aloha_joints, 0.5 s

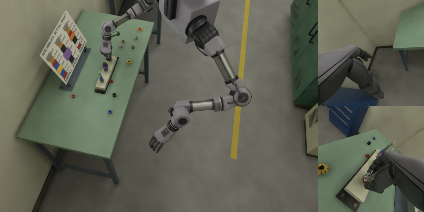R joints -13 34 86 71 -58 -73, 332 -401 87, 0 0 -100, 58 82 0, 27, tips 15 25 124, 22 66 126, 5 66 126, -12 43 56, -28 40 51. L joints -24 56 122 30 -53 33, 408 432 305, 0 0 -100, -100 0 0, 96, tips 15 12 123, 26 -105 124, 5 -106 125, -16 -106 122, -40 -102 103. Torso joints 738. Base. Camera 750 895 1677, -28 -41 -87, -85 52 3
[-0.411, 0.970, 2.124, 0.528, -0.934, 0.570, 1.00, 0.015, 0.012, 0.123, 0.026, -0.105, 0.124, 0.005, -0.106, 0.125, -0.016, -0.106, 0.122, -0.040, -0.102, 0.103, -0.222, 0.597, 1.503, 1.247, -1.008, -1.268, 0.28, 0.015, 0.025, 0.124, 0.022, 0.066, 0.126, 0.005, 0.066, 0.126, -0.012, 0.043, 0.056, -0.028, 0.040, 0.051, 0.738, 0.000, 0.000, 0.000]

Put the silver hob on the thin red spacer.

[-0.411, 0.970, 2.124, 0.527, -0.933, 0.570, 1.00, 0.015, 0.012, 0.123, 0.026, -0.105, 0.124, 0.005, -0.106, 0.125, -0.016, -0.106, 0.122, -0.040, -0.102, 0.103, -0.339, 0.733, 1.734, 1.260, -0.950, -1.034, 0.46, 0.015, 0.016, 0.124, 0.023, 0.077, 0.126, 0.005, 0.076, 0.125, -0.012, 0.041, 0.062, -0.028, 0.039, 0.055, 0.738, 0.000, 0.000, 0.000]
